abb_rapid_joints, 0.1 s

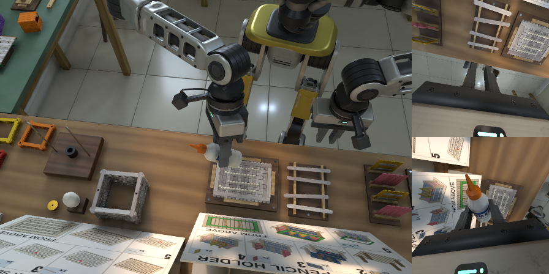R joints 100 26 -93 94 -100 79 -53, 525 -57 198, 37 7 -92, -77 -53 -35, 37. L joints 114 44 -112 117 -77 77 -99, 382 156 152, 0 0 -100, 21 -98 0, 18. Torso joints 380. Base. Camera 809 28 807, -45 -19 -87, -34 94 -3
T_ROB_R: MoveAbsJ [100.4,25.5,-92.8,93.9,-99.6,79.2,-52.7], vmax, fine, tool0;
T_ROB_R: g_MoveTo 36.8;
T_ROB_L: MoveAbsJ [113.6,43.5,-112.2,117.2,-77.2,77.4,-99.0], vmax, fine, tool0;
T_ROB_L: g_MoveTo 18.3;
Set_torso [379.6];
Set_base [0.0,0.0,0.0];

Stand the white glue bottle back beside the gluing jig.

T_ROB_R: MoveAbsJ [101.0,24.7,-97.1,94.8,-105.4,80.7,-54.4], vmax, fine, tool0;
T_ROB_R: g_MoveTo 31.9;
Set_base [0.0,-0.1,0.0];
